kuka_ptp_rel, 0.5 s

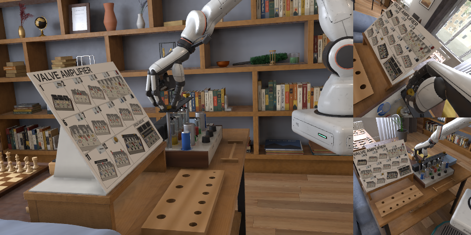R joints 22 9 117 34 30 -70, 607 -131 992, 0 1 -100, 99 11 0, 16, tips 21 47 176, 34 83 178, 8 85 177, -14 61 80, -31 60 72. Torso joints 533. Base. Camera 700 1028 1178, -10 -98 -20, -99 12 -6

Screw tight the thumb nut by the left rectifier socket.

PTP_REL {A1 -4.12, A2 -2.34, A3 2.92, A4 -21.13, A5 -9.60, A6 39.87}
GRIP(0.6)
